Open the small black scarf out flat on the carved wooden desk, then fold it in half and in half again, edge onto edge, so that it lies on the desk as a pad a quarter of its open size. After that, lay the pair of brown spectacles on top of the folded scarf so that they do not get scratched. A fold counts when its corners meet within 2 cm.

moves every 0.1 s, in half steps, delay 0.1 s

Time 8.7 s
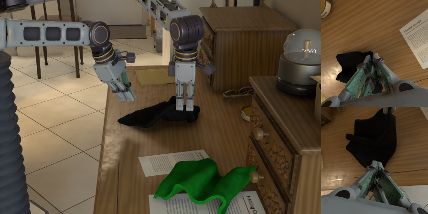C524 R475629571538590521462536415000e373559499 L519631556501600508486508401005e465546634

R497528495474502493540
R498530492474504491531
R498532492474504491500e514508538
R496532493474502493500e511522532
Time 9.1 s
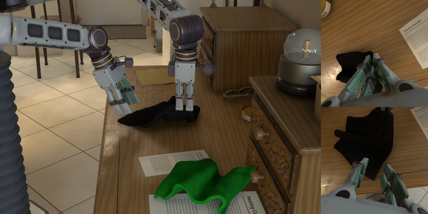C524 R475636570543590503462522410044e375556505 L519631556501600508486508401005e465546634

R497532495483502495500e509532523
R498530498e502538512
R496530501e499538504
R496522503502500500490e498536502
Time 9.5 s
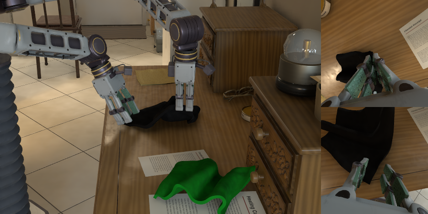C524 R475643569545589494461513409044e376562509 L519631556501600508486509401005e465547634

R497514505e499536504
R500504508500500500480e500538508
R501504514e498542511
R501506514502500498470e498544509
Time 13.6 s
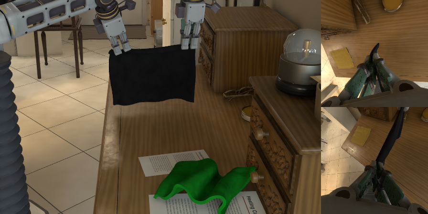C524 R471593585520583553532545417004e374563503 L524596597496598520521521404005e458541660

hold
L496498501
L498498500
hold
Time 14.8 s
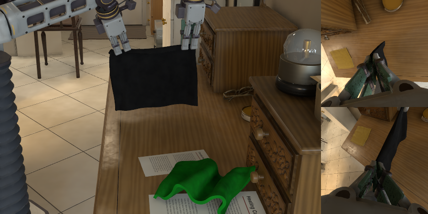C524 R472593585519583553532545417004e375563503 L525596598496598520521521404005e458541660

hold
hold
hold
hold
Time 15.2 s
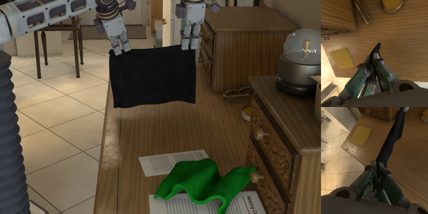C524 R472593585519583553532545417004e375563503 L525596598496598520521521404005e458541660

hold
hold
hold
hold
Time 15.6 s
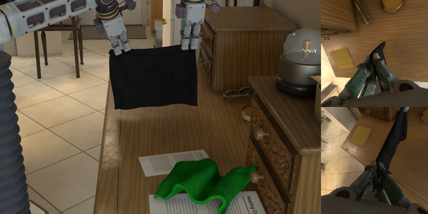C524 R472593585519583553532545417004e375563503 L525596598496598520521521404005e458541660

hold
hold
hold
hold
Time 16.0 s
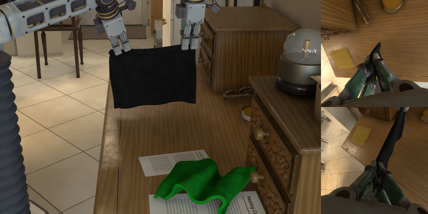C524 R472593585519583553532545417004e375563503 L525596598496598520521521404005e458541660

hold
hold
hold
hold
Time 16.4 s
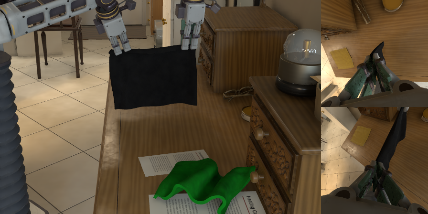C524 R472593585519583553532545417004e375563503 L525596598496598520521521404005e458541660

hold
hold
hold
hold
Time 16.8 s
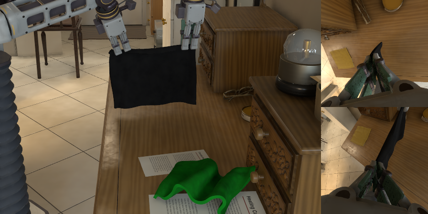C524 R472593585519583553532545417004e375563503 L525596598496598520521521404005e458541660

hold
hold
hold
hold
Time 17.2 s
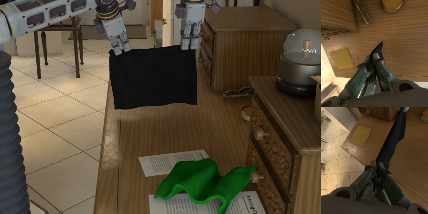C524 R472593585519583553532545417004e375563503 L525596598496598520521521404005e458541660

hold
hold
hold
hold
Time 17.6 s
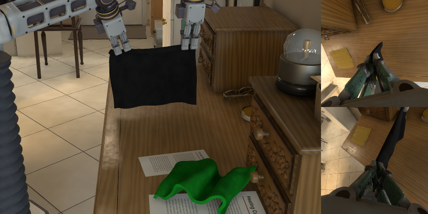C524 R472593585519583553532545417004e375563503 L525596598496598520521521404005e458541660

hold
hold
hold
hold
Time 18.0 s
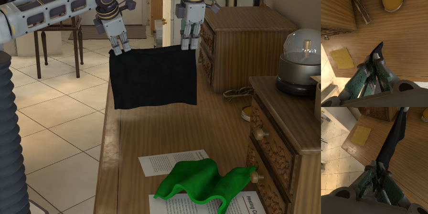C524 R472593585519583553532545417004e375563503 L525596598496598520521521404005e458541660

hold
hold
hold
hold
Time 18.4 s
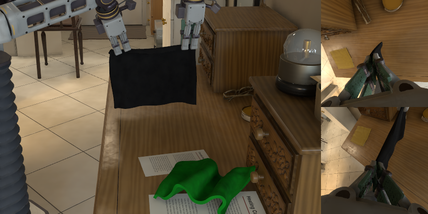C524 R472593585519583553532545417004e375563503 L525596598496598520521521404005e458541660

hold
hold
hold
R497516496 L498518498
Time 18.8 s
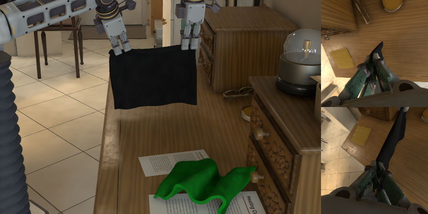C524 R472593585519583553532545417004e375563503 L525596598496598520521521404005e458541660

R496536493 L498536492
R500534482496500499500 L502532481
R504518469493498497500 L504516469498500498500
R506518458491498498500 L505518456496500499500
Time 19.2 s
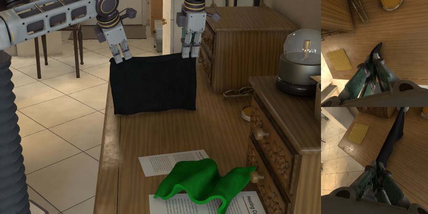C524 R472600582520584551533543416004e374566502 L525603595495598520521521404005e459542658

R506528450489500498500 L508530447496498499500
R507542445487500498500 L511542443
R509552443485498497500 L510550441495500497500
R511556443485498497500 L510554441
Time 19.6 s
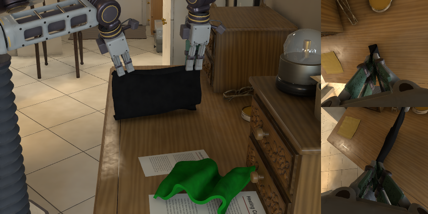C524 R474608571521587544534536413004e373567499 L528611583495598518521519404005e462542649

R509554443485498499500 L510554441495500497500
R508554441487498498500 L508556441496500499500
R508556441487500497500 L508556441496500499500
R508554441485500497500 L510554439495500497500
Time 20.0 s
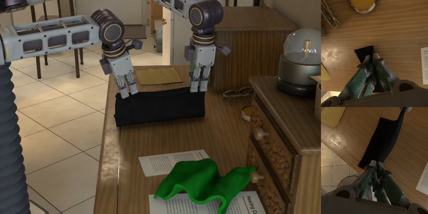C524 R477620558521591536535527410004e372570498 L531624571496599516521516404005e465546637

R509552443485500497500 L510552439495500497500
R509552443487500497500 L511552443495498497500
R509554443485500497500 L511552443495498497500
R507550445487500498500 L509550445495500497500
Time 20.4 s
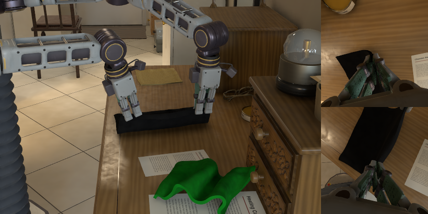C524 R480633546523594527536517408004e371573497 L533636557497599513521514403005e467552622

R507544454489500498500 L506544452495500497500
R505534462489500498500 L506534460
R503524473491500498518 L504524471496500499517
R503512477 L503510475
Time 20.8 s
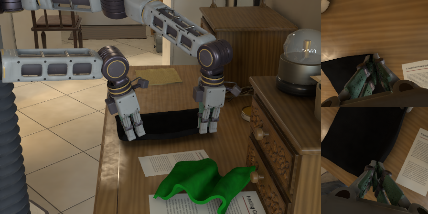C524 R482642537524595520536511407004e371575498 L535645548497599511521512403005e465560609

R503502477498500498538 L501498477500500498533
R505496476 L501494475
R506496478500500500500 L499496478
R503496487 L498498488
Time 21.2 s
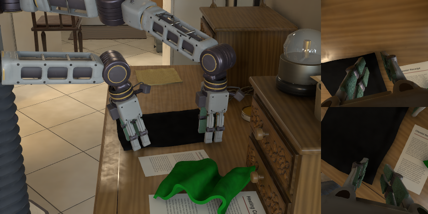C524 R484644531524595518536509407044e371576499 L537647542498599510521511403044e463564601

hold
hold
L495494503
hold
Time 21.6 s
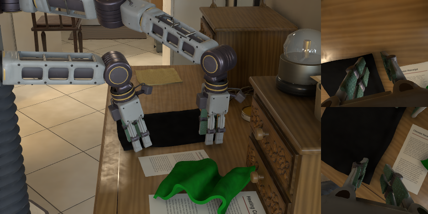C524 R485644530524595518536509407044e372576500 L537647541498599510521511403044e463565598

hold
L494494501
R496496499 L492494502
hold
hold
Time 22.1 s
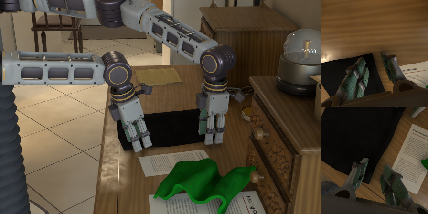C524 R485644530524595518536509407044e372576500 L537647541498599510521511403044e463565599

L494494501
hold
R496494499 L496492501
R497490496 L496490499
R498480492 L494480493
R500468490 L496466491
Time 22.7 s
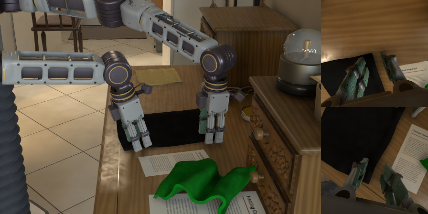C524 R485643530524595518536509407044e372576499 L537646541498599510521511403044e463565599

R496460493499504496500 L497458495498500500500
R491458498500512488500 L495458505496500499500
R488458502501518484500 L492460512494500499500
R487458505501520484500 L492458512494500499500
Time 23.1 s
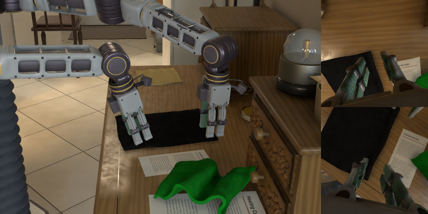C524 R485636528529594517533507406044e370572494 L537639539498600509521509403044e463561600

R487460507501518484500 L492462510496500499500
R491476504502512489500 L495476505498500498500e498484500
R496492501502504498500
R498498498
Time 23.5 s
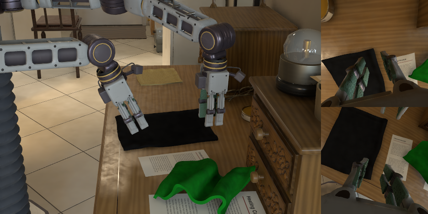C524 R483629529541590513521505402044e365569485 L537633541499600506521506402044e465556607

L496496503
hold
hold
hold
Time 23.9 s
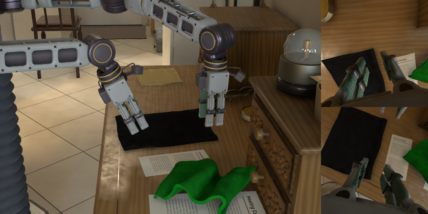C524 R483629529540591514521505402044e365569485 L537633541499600505521506402044e465555607

hold
L498496500
hold
L498496500
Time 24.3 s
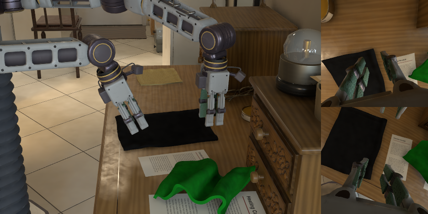C524 R483629529540591514521505402044e365569485 L537633541499600505521506402044e465555607

hold
hold
R496504501 L495502503
R497538505500504498500 L494538509500504500500
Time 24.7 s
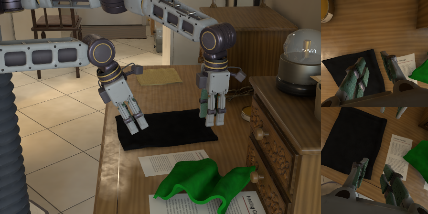C524 R483629529540591514521505402044e365569485 L537633541499600505521506402044e465556606

R496572509501506496500 L495572513500506500500
R495568507 L494570511500504500500
R496544501500502498500 L495544503
R496528501 L496526501
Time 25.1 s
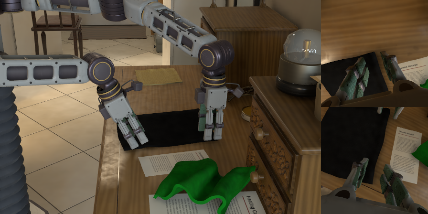C524 R483642530542590513519505402044e365575486 L537646543499600506518506402044e465562607

R496522501500500500490 L494518501500500498490
R495512503 L495508507
R494506509500500500484 L494502511500502500483
R494506511 L494504511
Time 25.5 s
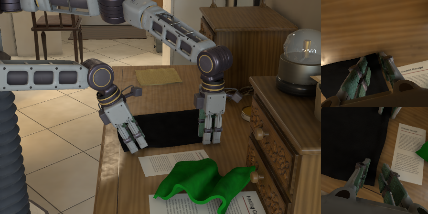C524 R483645531543590513518505402032e365577487 L536649544499600506518506402032e465564606

R494506509500500500489 L496502509498500500490
R494506509 L494502511e501498504
R494506509498500500491 L494502511498500500491
R492506512 L495502513500500500500
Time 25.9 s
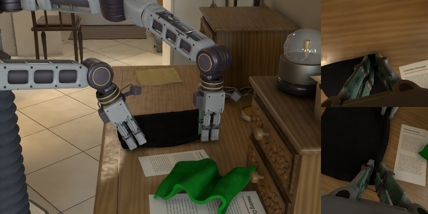C524 R482645533543589513518505402013e365577487 L536649546499600505518505402014e465563609

R492506510 L494502511
R494504509500500502495 L494502511500500500495
R494504509 L494500511
R495504507
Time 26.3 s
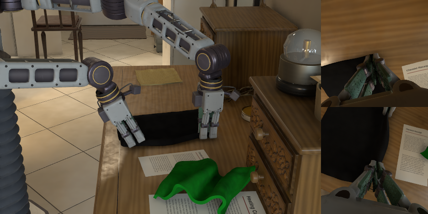C524 R482646535542590512518505402004e366577488 L536649548499600505518505402005e466562612

R495500507 L497498505
R494480511 L496478511498500500500
R492458520502500500500 L494456522496500499500
R492446530 L490444533493500497500
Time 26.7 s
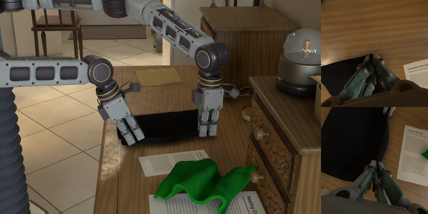C524 R482643537542590513518505402004e366576488 L536647550499600504518504402005e466561614

R489450535502500500500 L487450537492500500500
R491470524 L491468524
hold
hold
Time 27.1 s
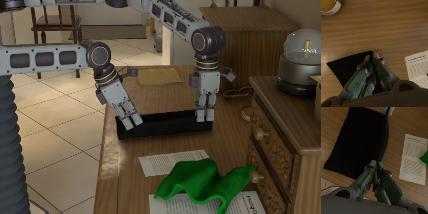C524 R480636543542590513518506402004e367572488 L534639556500600499518499402005e467556627

hold
hold
R496494501
L497494505500498498500
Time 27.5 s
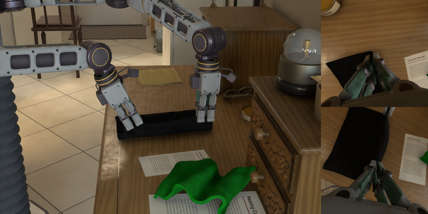C524 R481636542542590514518507402004e367572488 L534640555499600500518500402005e467556627

L499494504
hold
hold
hold
R496496501 L496496501
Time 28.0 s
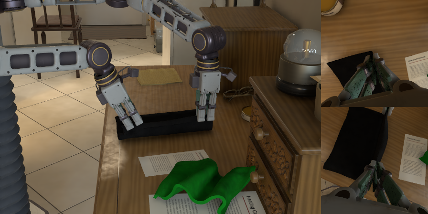C524 R481636542542590514518506402004e367572488 L534639556500600500518500402005e467556627

R493490514 L492488512498500498500e500494508
R488478533 L488476533494500499500e498488539
R484472550502500500500 L484472552492500500500e494490562
R481476557 L484476562491500498500e490492571
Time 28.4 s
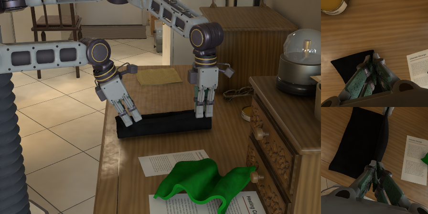C524 R479633547542589514518507402004e367571488 L533637560501600497518497402005e466554633

R481488557502500502500 L484488562491500498500
R483496559 L484494560492500500500
R483506557502500502500 L485506558492500500500
R484514552 L487512554492500500500
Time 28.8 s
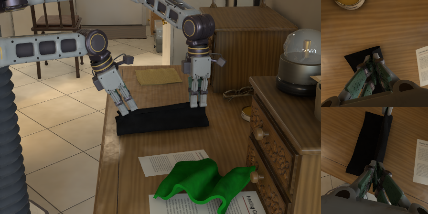C524 R476632559542590515518508402004e369570492 L530635573502600491518491402005e463553650

R485520548502500500500 L486520550492500500500
R486526542 L489526545491500498500
R486528533502500500500 L491530537493500497500
R490526522502500500500 L493526526494500499500
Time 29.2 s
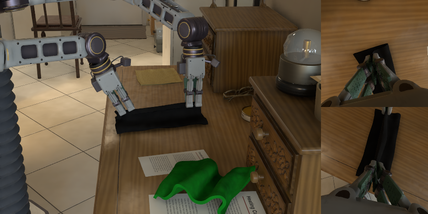C524 R474637569542590516518509402004e371572497 L528641584503599485518485403005e459556662

R493518514 L495516513496500499500
R495508505
L498498500
L498496500
